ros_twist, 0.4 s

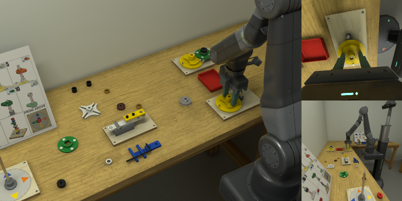R 411 -69 44, 0 0 -100, -100 1 0, 42. Camera -415 666 1061, 64 -32 -69, -45 -89 0

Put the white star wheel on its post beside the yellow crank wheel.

twist: {linear: {x: 0.004, y: 0.009, z: 0.081}, angular: {x: 0.00, y: 0.01, z: 0.00}}
gripper: {position: 0.042}
